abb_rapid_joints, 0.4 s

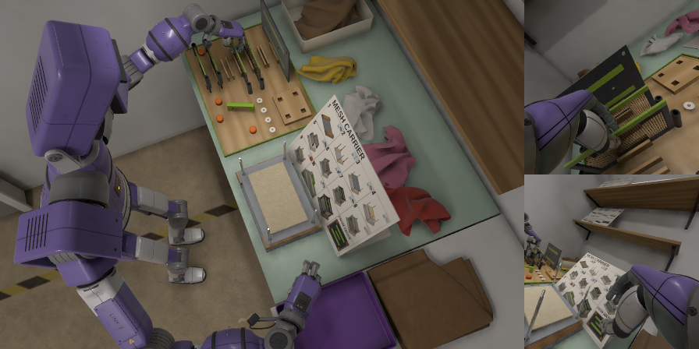R joints 43 52 -25 76 120 -58 -62, 516 -260 235, 14 53 -84, 60 63 50, 34, tips 15 23 124, 24 71 125, 6 71 125, -10 40 66. L joints 8 35 36 89 42 -66 -14, 371 561 125, 0 0 -100, -96 -29 0, 3, tips 15 -37 125, 23 -56 125, 6 -54 126, -10 -40 66. Torso joints 505. Base. Camera 454 -413 1414, -2 35 -94, 100 -8 -5
T_ROB_R: MoveAbsJ [42.8,52.0,-24.6,76.2,120.5,-58.5,-62.2], vmax, fine, tool0;
T_ROB_R: g_MoveTo 33.6;
T_ROB_R: Set_thumb [15.2,22.6,124.0];
T_ROB_R: Set_index [23.6,71.0,125.3];
T_ROB_R: Set_middle [6.1,71.3,125.3];
T_ROB_R: Set_ring [-10.1,40.3,65.9];
T_ROB_L: MoveAbsJ [8.2,35.3,35.8,88.6,42.3,-66.2,-14.5], vmax, fine, tool0;
T_ROB_L: g_MoveTo 3.4;
T_ROB_L: Set_thumb [15.0,-36.6,124.6];
T_ROB_L: Set_index [23.3,-55.9,125.3];
T_ROB_L: Set_middle [6.3,-54.2,126.2];
T_ROB_L: Set_ring [-10.0,-40.3,65.8];
Set_torso [504.6];
Set_base [0.0,0.0,0.0];

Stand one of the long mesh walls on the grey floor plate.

T_ROB_R: g_MoveTo 33.7;
T_ROB_R: Set_thumb [15.3,21.7,124.2];
T_ROB_R: Set_index [23.7,70.7,125.3];
T_ROB_R: Set_middle [6.3,70.9,125.3];
T_ROB_R: Set_ring [-10.1,40.0,66.2];
T_ROB_L: MoveAbsJ [8.1,35.6,36.0,89.4,42.4,-67.0,-14.0], vmax, fine, tool0;
T_ROB_L: g_MoveTo 0.0;
T_ROB_L: Set_thumb [17.0,-56.2,117.8];
T_ROB_L: Set_index [22.5,-47.5,122.6];
T_ROB_L: Set_middle [5.3,-43.1,121.5];
T_ROB_L: Set_ring [-10.0,-40.3,64.9];
Set_base [-0.2,-0.1,0.0];
